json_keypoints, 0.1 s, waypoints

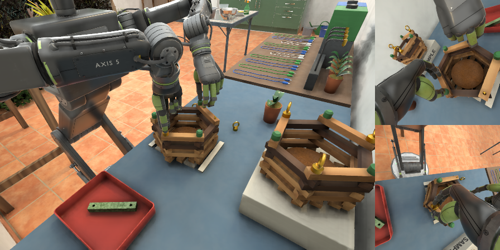R 463 -72 150, 23 -25 -94, -64 69 -34, 17, tips 15 31 124, 23 59 124, 7 67 125, -9 40 59, -21 40 53. L 483 104 147, -1 -1 -100, -82 57 1, 34, tips 15 -23 125, 24 -71 125, 7 -71 125, -10 -40 66, -21 -39 60. Base. Camera 757 -379 482, -45 64 -62, 83 56 -3
{"right": {"points": [435.7, -41.5, 262.6, 475.1, -84.6, 156.2, 451.5, -59.2, 143.6], "thumb": [15.1, 31.1, 124.1], "index": [23.4, 58.9, 124.1], "middle": [6.6, 67.1, 125.4], "ring": [-9.4, 40.0, 58.8], "little": [-21.3, 39.9, 53.1]}, "left": {"points": [484.2, 105.0, 267.1, 460.5, 119.3, 147.3, 504.8, 89.0, 146.9], "thumb": [15.2, -22.6, 124.5], "index": [23.9, -71.2, 125.2], "middle": [6.5, -71.4, 125.0], "ring": [-9.7, -40.3, 65.8], "little": [-21.4, -39.2, 59.6]}, "base": [0.0, 0.0, 0.000]}

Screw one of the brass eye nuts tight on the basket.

{"right": {"points": [436.4, -41.1, 262.3, 483.8, -94.4, 160.5, 443.0, -49.1, 138.4], "thumb": [15.0, 12.7, 124.1], "index": [23.4, 77.6, 125.6], "middle": [6.6, 84.0, 125.5], "ring": [-9.4, 40.0, 61.1], "little": [-21.4, 39.8, 55.3]}, "left": {"points": [481.8, 105.4, 260.6, 459.4, 119.8, 140.6, 503.8, 89.1, 140.7], "thumb": [17.0, -22.3, 124.5], "index": [23.9, -72.0, 125.2], "middle": [6.5, -71.8, 125.0], "ring": [-9.8, -40.4, 65.1], "little": [-20.7, -38.7, 59.7]}, "base": [0.1, 0.1, 0.000]}
